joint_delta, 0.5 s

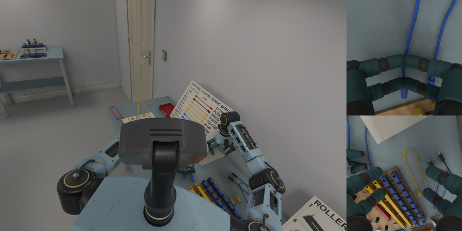R joints 72 23 -56 68 64 -107 108, 580 -170 171, 0 0 -100, 32 -95 0, 57, tips 19 -36 119, 19 36 119, -19 36 119, -19 -36 119. L joints 84 2 -110 60 -85 69 -16, 518 -11 11, 0 0 -100, 28 -96 0, 0, tips 19 5 109, 19 -6 109, -19 -6 107, -19 6 107. Torso joints 692. Base. Camera -146 -49 862, 80 16 -58, 26 -96 9

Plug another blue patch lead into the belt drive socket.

R505542451619564497596499t500500500i500500500m500500500r500499500 L543632508683476449464501t500494495i500511492m500509494r500493495 T499 B500500500
